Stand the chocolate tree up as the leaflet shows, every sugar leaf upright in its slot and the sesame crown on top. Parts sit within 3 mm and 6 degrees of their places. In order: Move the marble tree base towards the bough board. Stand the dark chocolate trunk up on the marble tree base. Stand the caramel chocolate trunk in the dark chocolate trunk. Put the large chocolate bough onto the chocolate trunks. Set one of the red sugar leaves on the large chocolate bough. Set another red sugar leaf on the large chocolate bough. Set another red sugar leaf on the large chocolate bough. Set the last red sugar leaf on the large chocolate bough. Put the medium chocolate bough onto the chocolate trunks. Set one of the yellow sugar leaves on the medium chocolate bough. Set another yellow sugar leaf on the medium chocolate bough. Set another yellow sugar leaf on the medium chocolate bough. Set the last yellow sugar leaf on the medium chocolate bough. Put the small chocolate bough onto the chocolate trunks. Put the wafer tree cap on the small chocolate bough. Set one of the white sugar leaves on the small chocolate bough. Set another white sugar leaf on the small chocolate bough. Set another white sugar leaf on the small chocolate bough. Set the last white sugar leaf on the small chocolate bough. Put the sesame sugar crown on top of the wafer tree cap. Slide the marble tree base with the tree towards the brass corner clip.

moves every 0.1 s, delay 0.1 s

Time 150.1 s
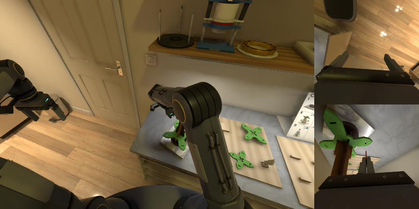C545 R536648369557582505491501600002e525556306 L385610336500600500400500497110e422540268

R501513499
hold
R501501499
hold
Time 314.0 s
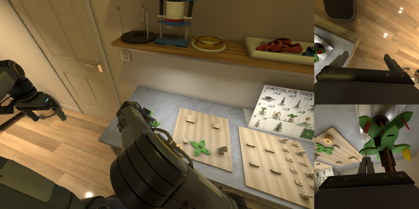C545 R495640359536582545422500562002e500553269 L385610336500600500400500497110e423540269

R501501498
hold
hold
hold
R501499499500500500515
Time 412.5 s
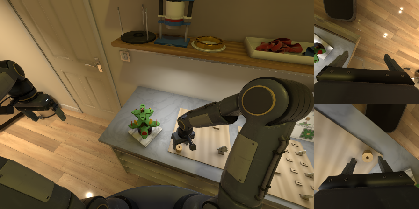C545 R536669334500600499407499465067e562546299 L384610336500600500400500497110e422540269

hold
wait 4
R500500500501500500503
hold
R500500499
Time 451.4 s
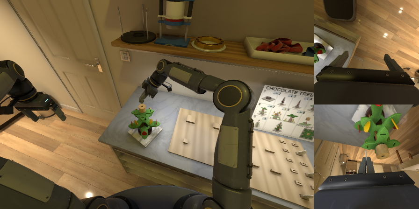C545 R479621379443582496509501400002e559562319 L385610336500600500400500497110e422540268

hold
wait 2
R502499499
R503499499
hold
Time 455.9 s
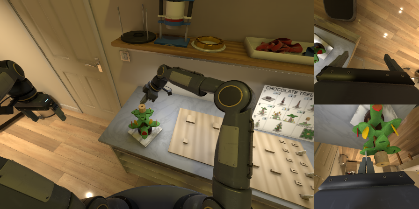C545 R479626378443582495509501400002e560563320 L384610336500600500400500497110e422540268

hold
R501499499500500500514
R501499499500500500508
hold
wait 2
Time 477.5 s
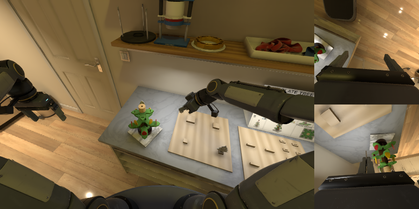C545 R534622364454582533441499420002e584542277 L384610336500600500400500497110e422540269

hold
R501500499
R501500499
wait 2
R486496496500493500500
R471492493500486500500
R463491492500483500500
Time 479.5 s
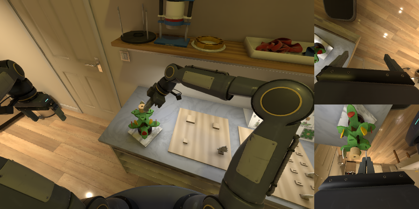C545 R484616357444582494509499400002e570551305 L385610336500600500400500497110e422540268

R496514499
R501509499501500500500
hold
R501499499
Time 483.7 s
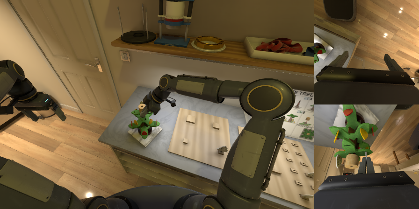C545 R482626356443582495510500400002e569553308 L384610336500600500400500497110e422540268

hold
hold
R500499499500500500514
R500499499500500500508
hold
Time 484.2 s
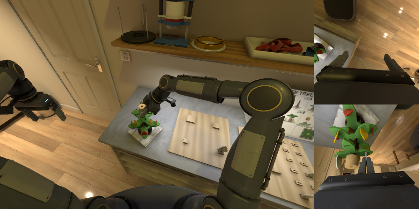C545 R482626356443582494510500400011e569553308 L384610336500600500400500497110e422540268

hold
hold
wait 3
R501496499
R502493499
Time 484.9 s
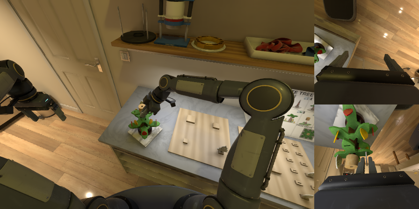C545 R482626356443582494510500400010e569553308 L384610336500600500400500497110e422540268

R501488499
R501485499
R501482499
R501483499
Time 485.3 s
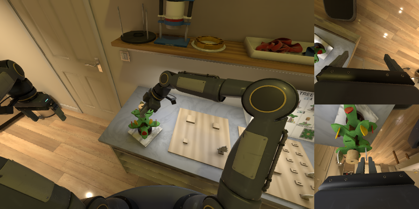C545 R482620357443582495510500400010e570552306 L384610336500600500400500497110e422540268

R504484499
R508487498
R512490498
R514493498
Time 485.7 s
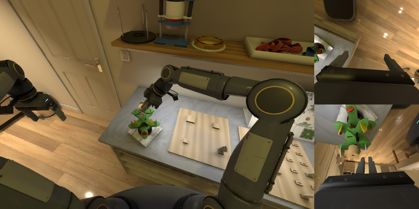C545 R485615356443582495510500400010e571550304 L384610336500600500400500497110e422540268

R513495499
R508497498
R504498499
hold
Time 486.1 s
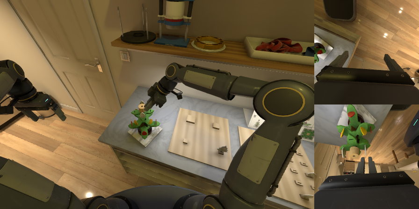C545 R488613356443582494510500400010e573550302 L384610336500600500400500497110e422540268

R501499499
hold
R502499499
R510500499500503500500
R520500500500506500500
R531500501500510500500
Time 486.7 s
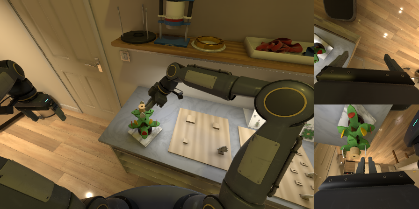C545 R491613356443582496507500400010e575549299 L385610336500600500400500497110e422540268

R539501503500513500500
R540504504500516500500
R535506506500517500500
R532507507500517500500
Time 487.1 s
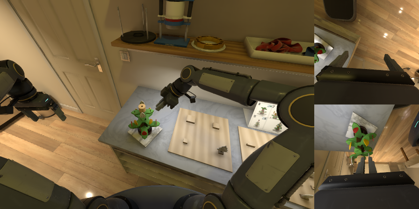C545 R506615358443582508486500401010e581545289 L384610336500600500400500497110e422540269

R532507508500517499500
R532507507500517499500
R532507506500517500500
R533507506500517500500
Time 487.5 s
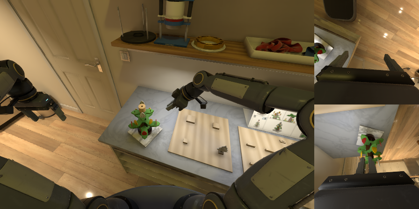C545 R519618362448582521462500407010e583543282 L384610336500600500400500497110e422540269

R533507506500517500500
R532507506501517500500
R532507507501518500500
R533507507500518499500
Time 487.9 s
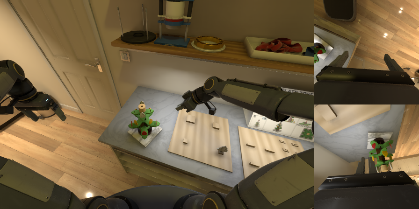C545 R533621365454582534440500420010e584542276 L384610336500600500400500497110e422540269

R533507506500517499500
R533507505500517500500
R533508503500517500500
R533508501500517500500
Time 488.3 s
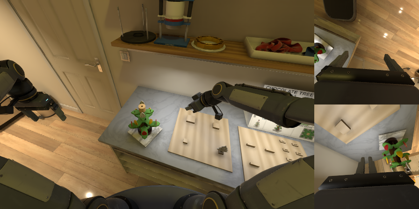C545 R545624368464582543423500436010e584541274 L384610336500600500400500497110e422540269

R533507500500517500500
R532507499500517499500
R532508498500517499500
R533507498501517500500
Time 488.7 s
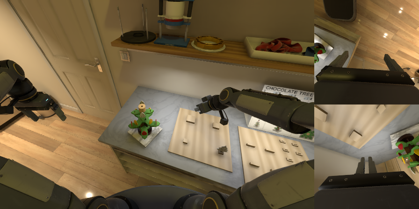C545 R561628368477583552408500460010e583540270 L384610336500600500400500497110e422540269

R535507498501518500500
R534507498500517500500
R534508499500517500500
R534508499500517499500
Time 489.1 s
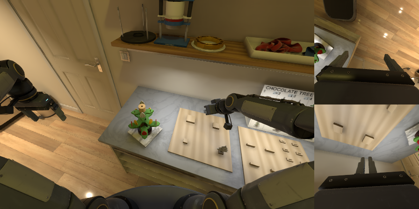C545 R575631368491582556401500484010e583540270 L384610336500600500400500497110e422540269

R534508498500518499500
R532507498500517500500
R534507497500518500512
R533506498500517500500
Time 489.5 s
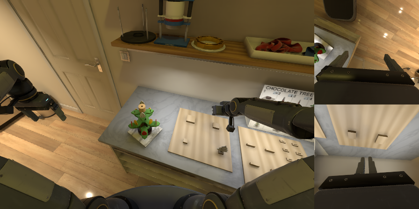C545 R589635368506582556400500510010e582540272 L384610336500600500400500497110e422540269

R533507498500517499500
R532508497500517499500
R533508496500518500500
R532507496501518500500
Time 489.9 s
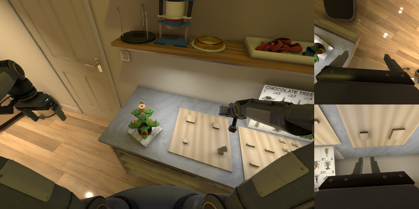C545 R601638367519582554405501532022e580540276 L384610336500600500400500497110e422540269

R533507494501518500500
R532506488500517500500
R534505481500517499500
R533504477500517499500
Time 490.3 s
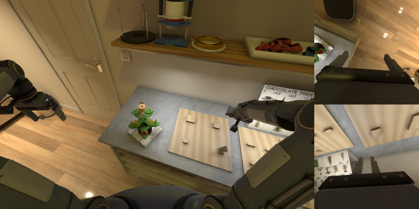C545 R617642364533582546418500558022e577541281 L384610336500600500400500497110e422540269

R533504475500517500500e499501504
R533503476500517500500
R535502475500518500500
R533503475500517500500
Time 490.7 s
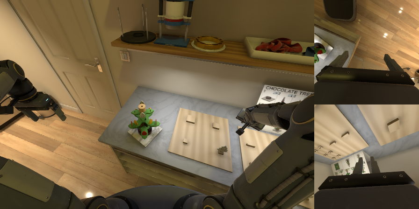C545 R631643354544582537435501576022e577541283 L384610336500600500400500497110e422540269

R534504473500518500500
R533504474500517500500
R534504474500517499500
R534504473500518499500
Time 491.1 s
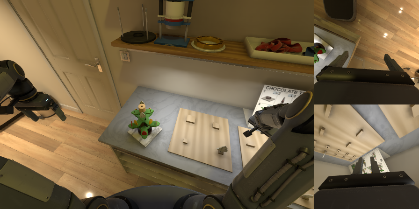C545 R646645343552582524457500590022e578543287 L384610336500600500400500497110e422540269

R530504476500516500500
R519503484500510500500
R506501494
hold
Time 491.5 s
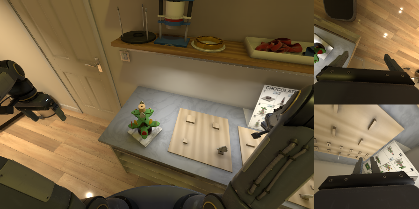C545 R656647335555582514474501597022e579545290 L384610336500600500400500497110e422540269

hold
hold
hold
R499500499
hold
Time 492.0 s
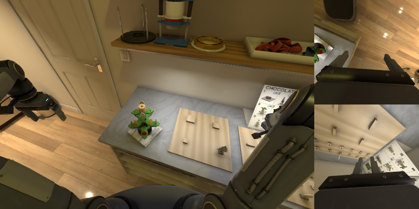C545 R656647335556582514474501597022e579545290 L384610336500600500400500497110e422540269

hold
hold
R513501489500508500500
R526502479500515500500
R532504475500517500500
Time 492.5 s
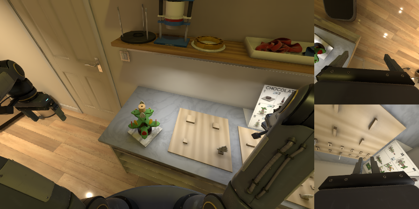C545 R659647333557582510482501598022e581547293 L384610336500600500400500497110e422540269

R532505475500517500500
R532504474500517500500
R533503473500517500500
R534503472501515500500
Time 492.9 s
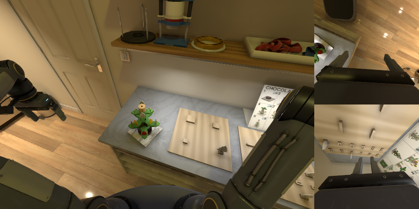C545 R673649322557582495507501600022e587552297 L384610336500600500400500497110e422540269

R534503471501512499500
R535503470500510499500
R535503470500508500500
R535503469500508500500
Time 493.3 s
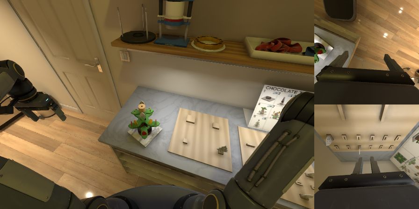C545 R688651310556582486524500597022e596558297 L384610336500600500400500497110e422540269

R533505471500508500500
R526518478500505500500
R516530487500502500500
R507529494
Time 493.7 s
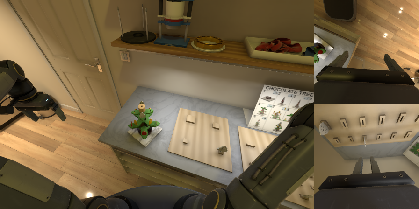C545 R700657300554582481533501594022e606567298 L384610336500600500400500497110e422540269

R503519498
R500507499
R499501499e501500498
hold
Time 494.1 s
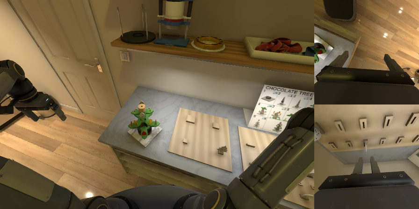C545 R702664299554582481533501594022e608570298 L384610336500600500400500497110e422540269

hold
R499500499
R499501499
R499503499
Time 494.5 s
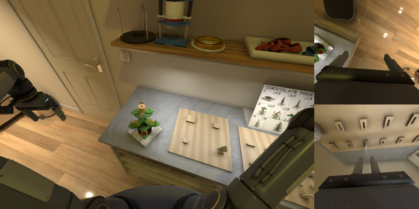C545 R702664299554582481533501594022e608570298 L384610336500600500400500497110e422540269

R499505499
R499505500501501500500
R498505500
R498504500
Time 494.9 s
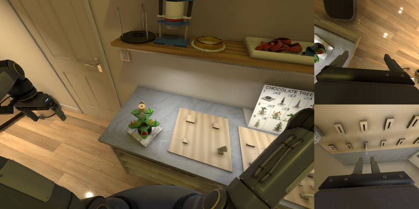C545 R701666300554582481534500594022e608571299 L384610336500600500400500497110e422540269

R499505500
R500505500
R500505499
R499505499
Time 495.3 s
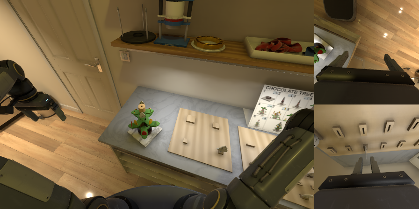C545 R701669300554582481534500594022e609573300 L384610336500600500400500497110e422540269

R499505499
R500505500
R500504500
R500504499
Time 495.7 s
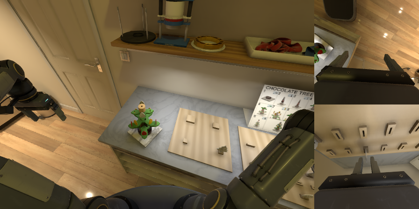C545 R701671300554582481534500594022e609574301 L384610336500600500400500497110e422540269

R499505499
R499505499
R500503499
R500501498
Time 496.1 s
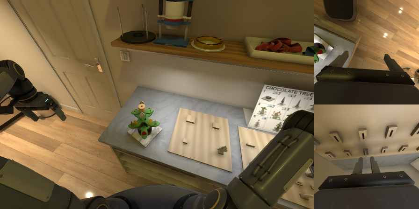C545 R701674300554582481534500594022e610576301 L384610336500600500400500497110e422540269

hold
R499499499
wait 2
R500499499500500500497
R499499499500500500496
R499499499500500500508
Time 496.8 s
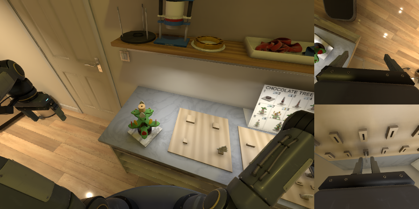C545 R701674300554582481534500594022e610576301 L384610336500600500400500497110e422540269

hold
R500499500500500500497
hold
hold
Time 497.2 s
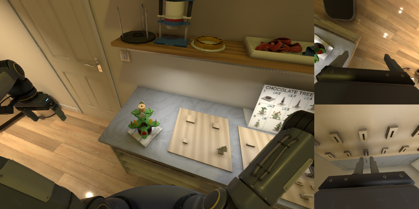C545 R701674300554582481534500594020e610576302 L384610336500600500400500497110e422540269

R499499499500500500497
hold
hold
hold
hold
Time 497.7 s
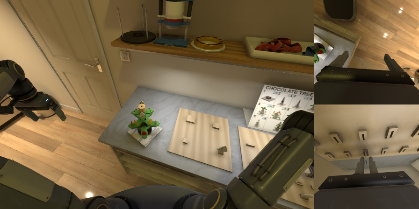C545 R701674300553582481534500594014e610576302 L384610336500600500400500497110e422540269

R500499499500500499497
R500499499500500499496
hold
R499499499500500500497
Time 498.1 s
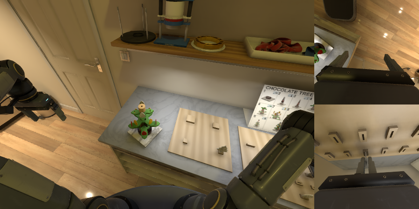C545 R701674300554582480534500594009e610576302 L384610336500600500400500497110e422540269

hold
R500499499501500500497
R500499499
hold
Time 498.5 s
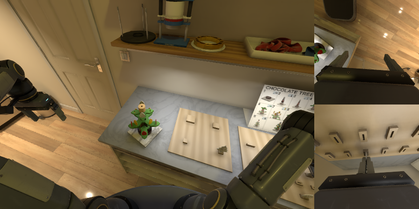C545 R701674300554582481534500594001e610576302 L384610336500600500400500497110e422540269

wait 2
R499498499500500500508
R499497499
R499496499
R500495499
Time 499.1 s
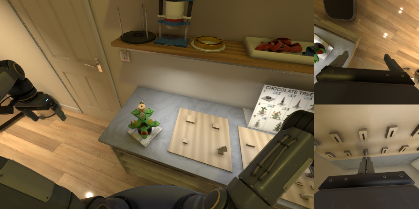C545 R701673300554582481534500594002e610575301 L384610336500600500400500497110e422540269

R500494499
R500493500
R499493500
R499493499
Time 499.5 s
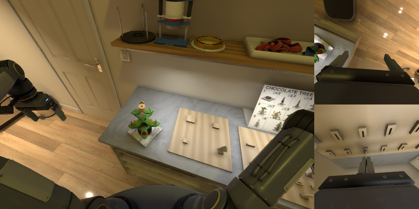C545 R701671300554582481534500594002e609574301 L384610336500600500400500497110e422540269

R499494498
R499494499
R500494499
R500495499
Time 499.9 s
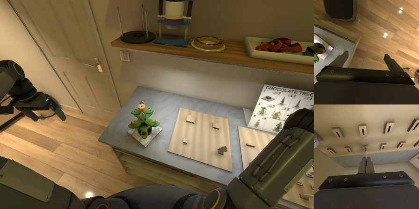C545 R701668300554582481534500594002e608572300 L384610336500600500400500497110e422540269

R500496498
hold
hold
hold
R495493503500499500500
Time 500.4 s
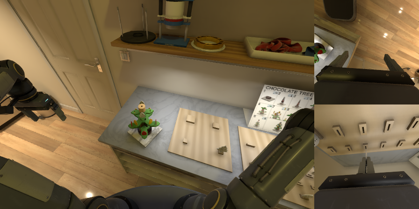C545 R701668300554582481534500594002e608572300 L384610336500600500400500497110e422540269

R489486508500498500500
R483476514500497500500
R478471519500496500500
R473471521500495500500
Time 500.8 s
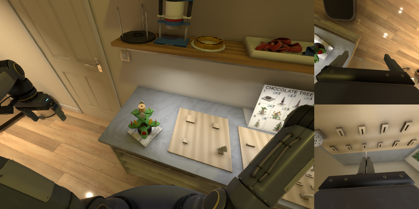C545 R696661304555582483530500595002e602564300 L384610336500600500400500497110e422540269

R469476522500493500500
R467484522500491500500
R464489523500489500500
R463492524500488500500
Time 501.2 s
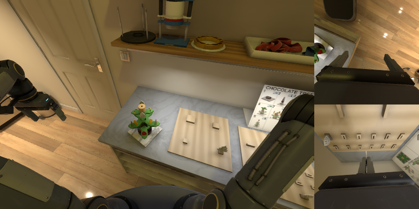C545 R685653313556582488521500598002e593557298 L384610336500600500400500497110e422540269

R462492524500488501500
R462492525500488501500e480484491
R462492525500488500500
R462493526500488500500
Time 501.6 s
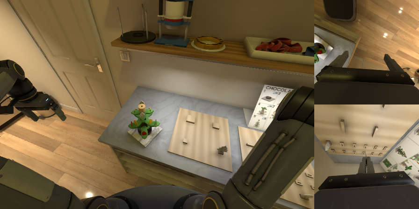C545 R667649325557582499501500600002e581548295 L384610336500600500400500497110e422540269

R462492527500488500500
R461492527500488500500
R461492526500488500500
R460492525500488500500
